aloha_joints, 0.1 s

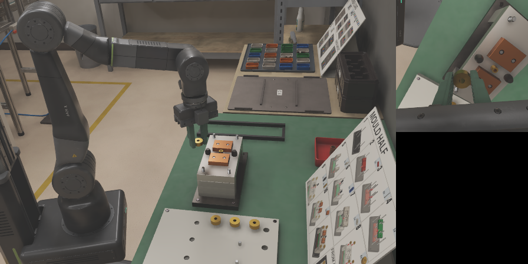R joints -3 10 93 0 77 -106, 428 -46 142, 0 -1 -100, 94 34 0, 26. Torso joints 354. Camera 349 -964 742, 7 85 -53, 99 -13 -7
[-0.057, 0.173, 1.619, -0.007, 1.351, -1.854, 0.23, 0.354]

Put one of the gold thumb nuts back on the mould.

[-0.159, 0.214, 1.561, -0.001, 1.360, -2.189, 0.00, 0.354]
